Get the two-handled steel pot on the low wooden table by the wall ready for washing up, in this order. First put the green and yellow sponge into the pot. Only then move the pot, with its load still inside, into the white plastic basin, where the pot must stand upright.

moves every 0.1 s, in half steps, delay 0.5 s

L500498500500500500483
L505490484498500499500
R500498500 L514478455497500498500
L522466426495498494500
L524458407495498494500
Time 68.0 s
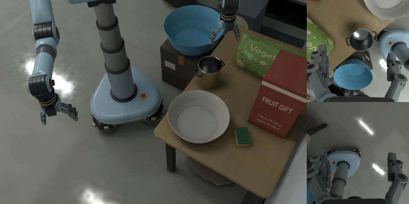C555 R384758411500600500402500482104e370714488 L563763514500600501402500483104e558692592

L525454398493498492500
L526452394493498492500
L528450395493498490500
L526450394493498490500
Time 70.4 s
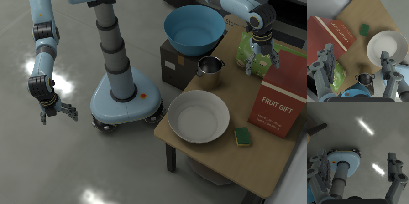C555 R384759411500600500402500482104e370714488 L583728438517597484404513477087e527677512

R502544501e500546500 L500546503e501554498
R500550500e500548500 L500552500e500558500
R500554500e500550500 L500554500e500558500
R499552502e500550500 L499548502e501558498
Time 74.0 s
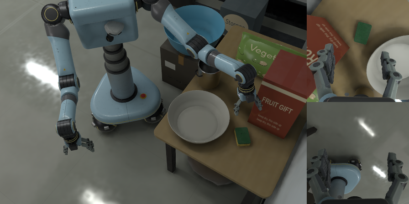C555 R384832411500600501402500482104e370795486 L583802438518597485404514477087e532767511

R500550503503500500500e500554497 L499538502e507552498
R501560506504500501500e500556497 L499540502e508554499
R500570507504500501500e501558498 L502542501e508554499
R498572509504500501500e500558500 L500540500e508552499
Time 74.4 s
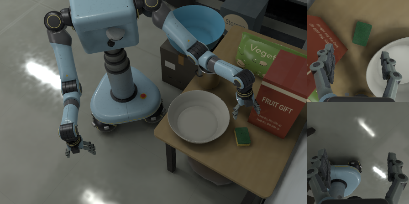C555 R384841411500600501402500482104e370806486 L583811438518597485404514477087e533779511

R498562506504500501500e500554497 L500534500e508548496
R498550506504500501500e499552494 L500526500e509546495
R499538504504500501500e501542496 L500520500e508536496
R499526504e500526497 L499512502e506524499
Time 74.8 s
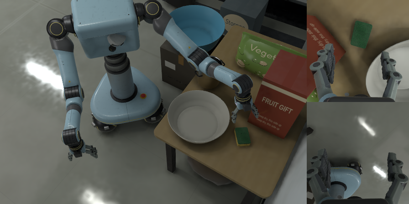C555 R384852412500600503402500482104e371817485 L583819438518597485404514477087e535790511

R499512502
L500500503499500502500
hold
hold
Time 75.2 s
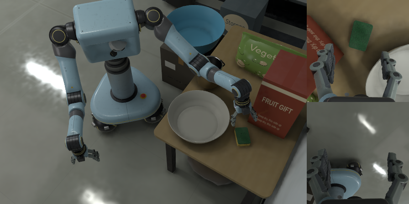C555 R384864413499600506402500482104e371828485 L583826438518597485404514477087e536800510

hold
hold
L502526494504504505500
L506550489509508512500
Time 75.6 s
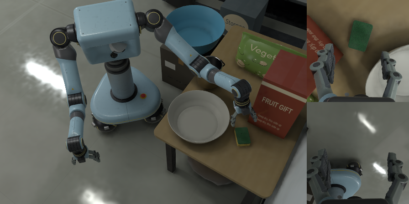C555 R384867413499600507402500482104e371831485 L583826438517597484404514477087e537803510

L507562490512508514500
L505550494509508512500
L501528498
L500510500502502501500
hold
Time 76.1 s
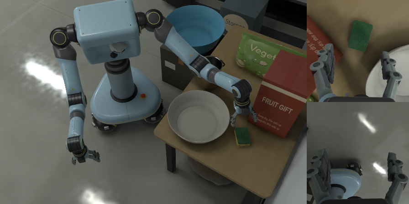C555 R384867413499600507402500482104e371831485 L583828438516598485403513478087e537802510

hold
hold
L505526494
L509554489499502502500
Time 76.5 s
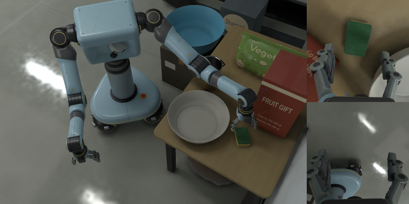C555 R384867413499600507402500482104e371831485 L584838436507599490401506484087e536798505

L510572487
L509568489
L506560492
L505552494
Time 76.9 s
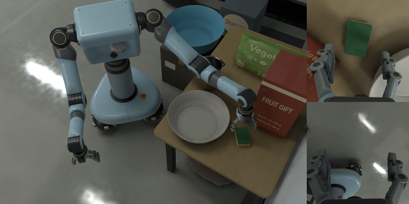C555 R384867413499600507402500482104e371831485 L584838436507599491401506484087e536798505

L502530497
hold
L502500501
L502500501500500500460
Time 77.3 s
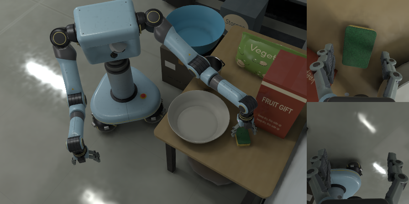C555 R384867413499600507402500482104e371831485 L586851434506599491401505485087e534794503

L500500500500500500460
L500498500500500500460
L500498500500500500460
L500498500500500500465
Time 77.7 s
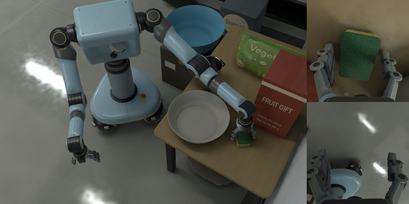C555 R384867413499600507402500482104e371831485 L586858433506599490401505485087e533791500

hold
hold
hold
L499496502
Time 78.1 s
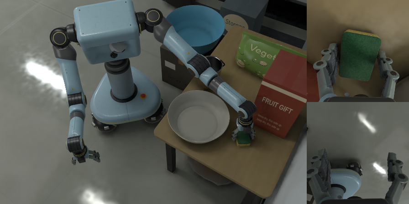C555 R384867413499600507402500482104e371831485 L587858433506599490401505485070e533790500

L499470502
L500440503500500497496
L499412504499500494500
L495400509502502491500
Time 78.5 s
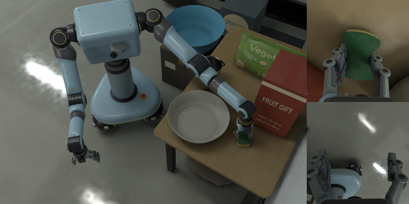C555 R384867413499600507402500482104e371831485 L587858433506599490401505485038e533789500

L491394515501502488500
L486398525502502484500
L484422531501502486500
L484446528500502490500
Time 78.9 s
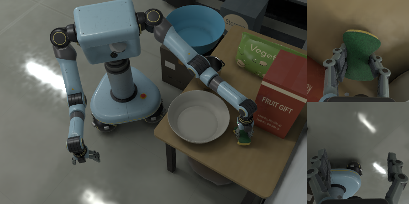C555 R384867413499600507402500482104e371831485 L587852433507599490401506485037e534793501

L490474520501502496500
hold
hold
hold
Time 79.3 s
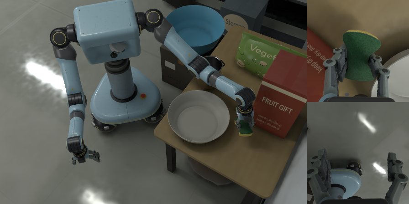C555 R384867413499600507402500482104e371831485 L585832436516598490402514486037e535799505

hold
hold
hold
L499496502
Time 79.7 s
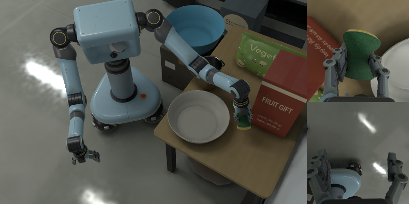C555 R384867413499600507402500482104e371831485 L583825440520597490403519487037e536802508

hold
hold
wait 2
R500494500 L500494500
R500486500e500488500 L500486500e498488499
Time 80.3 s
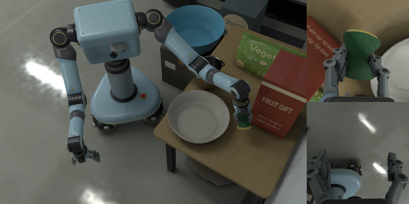C555 R384867413499600507402500482104e371831485 L583825440520597490403519487037e536802508

R500478500e500476500 L500476500e497476500
R500470500e499464502 L499468502498500499500e496466502
R500464500e500456503 L499464502e493460502
R500458500e499450504 L499458502e493450502
R500450500498500499500e499446504 L499450502e492442501
R499444502e498442503 L500444500e493438500
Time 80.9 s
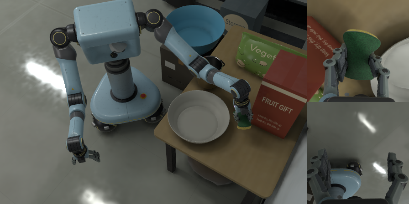C555 R384866413499600507402500482104e371831485 L583824440520597490403519487037e536801508

R500442500e499442502 L500442500e493436500
R500450500e500442503 L500448500e493440502
R500452500e500442503 L499450502e493444502
R499452502e500444503 L499454502e495444504
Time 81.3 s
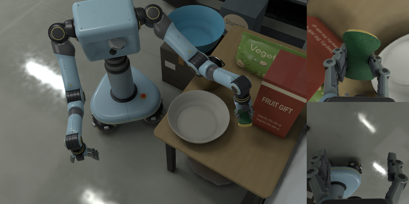C555 R384859413499600507402500482104e371822485 L583817440521597490403519487037e535793508

R499452502e500444503 L500452500e495444504
R499454502e500446503 L500454500e493444502
R500456500e500446503 L500454500e495444504
R500458500e500446503 L499456502e495446504
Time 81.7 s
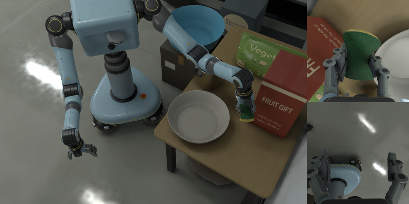C555 R384848413499600506402500482104e370810485 L583806440521597490403519487037e533780508

R500456500e500444503 L500454503e495444504
R499454502e500444503 L499456502e495444504
R499452502e500444503 L500452500e495442504
R500454500e500446503 L500454500e495444504
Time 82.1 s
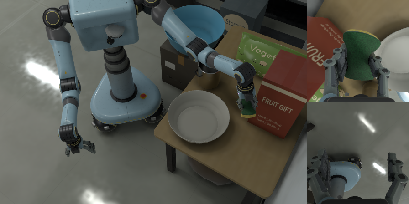C555 R384839413499600506402500482104e370799486 L583797439521597490403519487037e532769509

R500456500e502446501 L500454500e496444502
R502458501e500446503 L499458502e495446504
R500454503e500444503 L499454502e496442502
R499450502e499442502 L499450502e496440502
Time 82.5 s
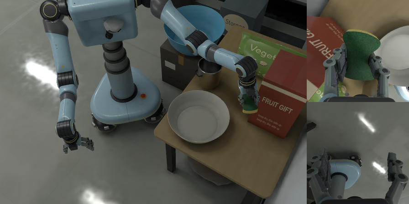C555 R384830413499600506402500482104e370788486 L583788440521597490403519487037e531757509

R500452500e500442500 L500452500e496440502
R500454500e500444500 L500454500e496440502
R499456502e500446500 L500456500e496442502
R499452502500500500500e500446500 L499452502e496442502
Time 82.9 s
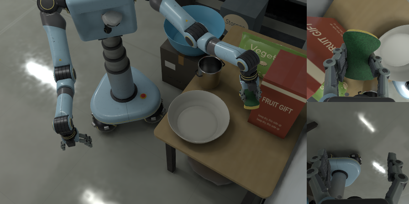C555 R384821413499600506402500482104e370777487 L583779440521597490403519487037e530745509

R499452502e500446500 L499452502e496442502
R500452500e500446500 L500452500e497440500
R500454500e500446500 L500454500e497440500
R499456502e500446500 L499454502e497442500
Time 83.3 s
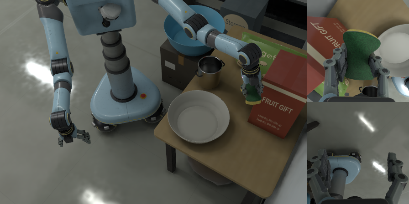C555 R384812413499600506402500482104e370766487 L583770440521597490403519487037e529733510

R499454502e500446500 L499454502e496440502
R500454503e500446500 L500452500e497438500
R502454501500500500500e500446500 L499454502e497438500
R500452500e500444500 L500452503e497438500
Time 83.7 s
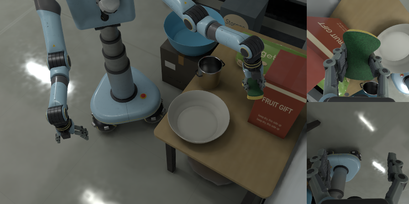C555 R384803413499600506402500482104e370755487 L583760440521597490403519487037e528721510

R499450502e500444500 L502450501e497436500
R499450502e500444500 L500450500500500500500e497434500
R499458502e500446500 L499456502e497438500
R500464500e500446500 L499464502e497444500
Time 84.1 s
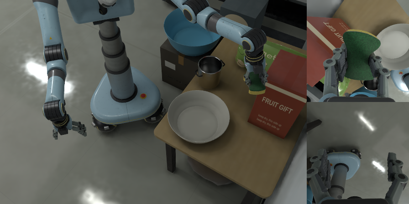C555 R384794413499600507402500482104e370744487 L583751439521597490403519487037e527709510

R500470500e500456500 L499470502e497452500
R500476503e501472498 L500476500e498464499
R499484502e501486498 L499484502e500480500
hold
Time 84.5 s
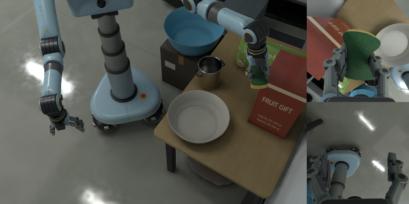C555 R384784413499600507402500482104e370732488 L583742440521597490403519487037e527696511

R500496500500500500500
hold
hold
hold
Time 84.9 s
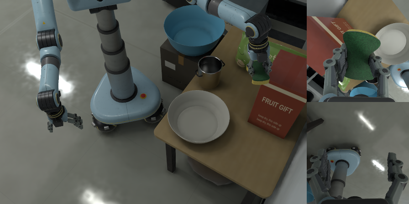C555 R384778413499600507402500482104e370723488 L583736440521597490403519487037e526686511

L497512518502506501500
L489526534502510501500
L484542551502516504500
L478554569502520504500
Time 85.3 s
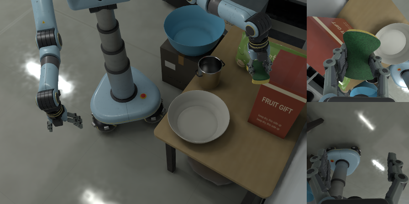C555 R384777413499600507402500482104e370723488 L583735440521597490403519487037e526686511

L471564584504524505500
L468572591505528506500
L469574590505528509500
L472576589507528508500
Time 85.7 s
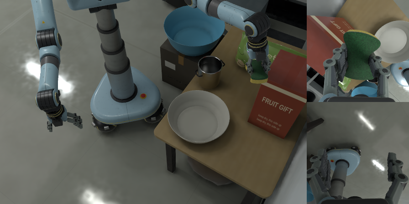C555 R384777413499600507402500482104e370723488 L582736441520597490402519490037e527696514

L472576589505528506500
L472574589505528506500
L472574589505530506500
L472574589505530506500
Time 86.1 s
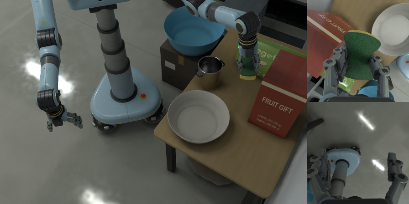C555 R384777413499600507402500482104e370723488 L577747455517598488402518504037e532719530

L472576589508528506500
L472576589508528506500
L473574588506528505500
L473574588506528505500
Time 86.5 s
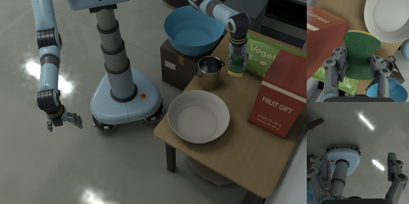C555 R384777413499600507402500482104e370723488 L572763473511599489404514523037e538729553

L475574589506528505500
L473574590508528503500
L472574589506528502500
L470572588506528502500
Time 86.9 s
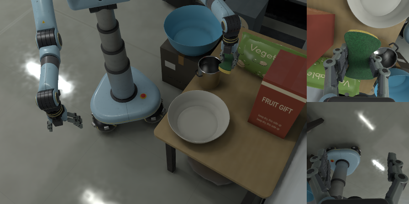C555 R384777413499600507402500482104e370723488 L566780493506600492411509544037e542731573

L474568583506526502500
L480554568506522502500
L486538547504516501500
L493518525
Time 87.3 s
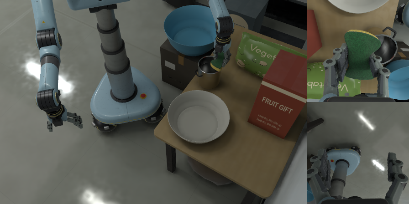C555 R384777413499600507402500482104e370723488 L561793508502600495419505559037e545727590

hold
hold
hold
hold
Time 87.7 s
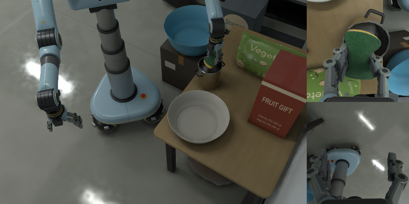C555 R384777413499600507402500482104e370723488 L555808527501600499433501574036e544725601

L495528504499500502500
L491558505
L494582505
L499588502
L500592500
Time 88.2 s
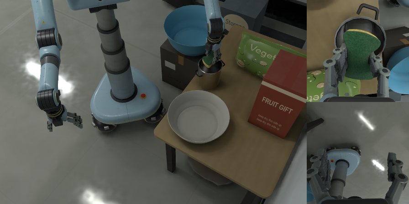C555 R384777413499600507402500482104e370723488 L555811530501600500436500577037e543725603

L499590502
L499578502
L500560500500500497533
L500534500
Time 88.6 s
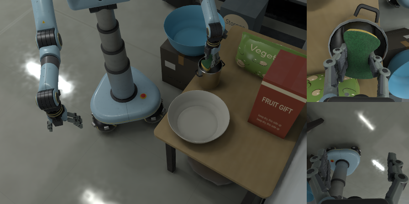C555 R384777413499600507402500482104e370723488 L554821530499600500436500577037e537733602

hold
L500500503500500500500
hold
L500500500
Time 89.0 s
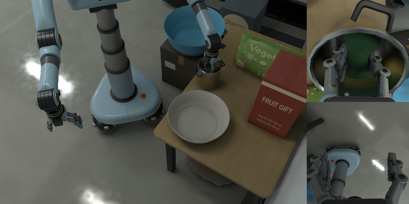C555 R384777413499600507402500482104e370723488 L554839531499600500436499577036e526745595

hold
hold
hold
L500470500
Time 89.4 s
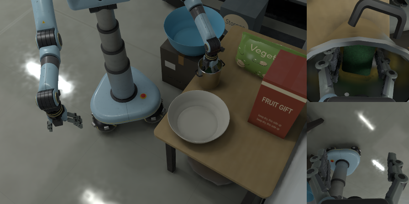C555 R384777413499600507402500482104e370723488 L553843530500600500436500577070e524747593

L500438500
L502410501
L500400503500500500476
L495398509498500496500
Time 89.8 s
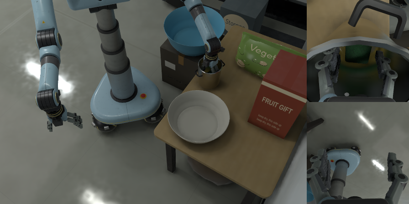C555 R384777413499600507402500482104e370723488 L553843530499600500436500577070e524747593

L487406517493500492500
L469436537484500488500
L457466550479502484500
L454494550480502487500
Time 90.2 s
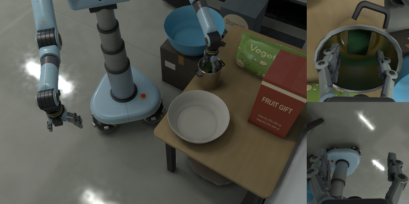C555 R384777413499600507402500482104e370723488 L554830531500600500436500577070e529742598

L465506536483502489500
L483510519
hold
L500500500500500500500
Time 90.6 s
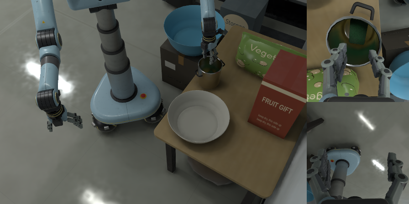C555 R384777413499600507402500482104e370723488 L550814535508599492436511576046e542724609

hold
hold
L499500502
L499514502
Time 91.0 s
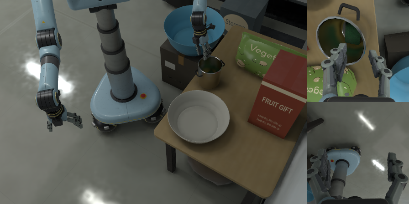C555 R384777413499600507402500482104e370723488 L545815542515597483438523575046e543716618

L500536503
L500558503
L499570502
L498568499
L500558500
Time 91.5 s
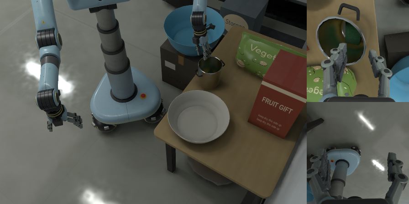C555 R384777413499600507402500482104e370723488 L545815542515597483438523575046e543716618

L500538500500502500500
L499518502
hold
hold
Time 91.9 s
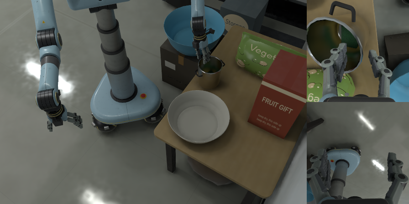C555 R384777413499600507402500482104e370723488 L545825542514597483438522575046e533728619

L500498500500500500460
L500498500500500500460
L500498500500500500460
L500498500500500500462
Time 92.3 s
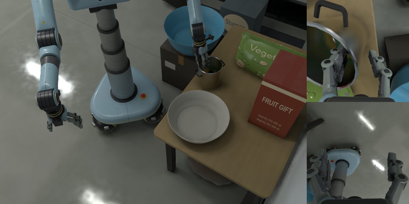C555 R384777413499600507402500482104e370723488 L545834542514598483439522576046e526736618

hold
L500500500
hold
hold
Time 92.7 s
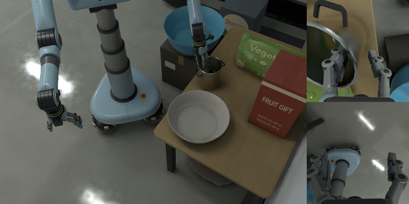C555 R384777413499600507402500482104e370723488 L545834542514598483439522576043e526736618

hold
hold
L500468497
L498436493
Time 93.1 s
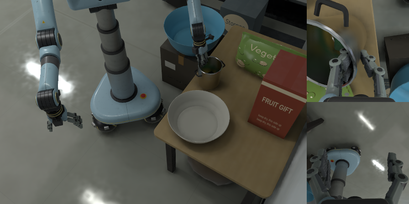C555 R384777413499600507402500482104e370723488 L545834542514598483439522576008e526736618

L493406480498500499500
L489398469
L483394449
L480402434497500500500
L473416416
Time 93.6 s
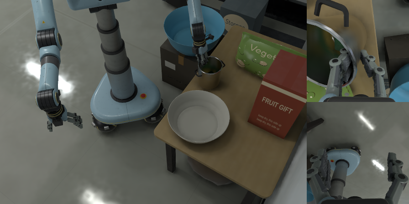C555 R384777413499600507402500482104e370723488 L544833542514598483438521576008e527735618

L469434403497500498500
L466458390
L464478386
L462496382496500499500
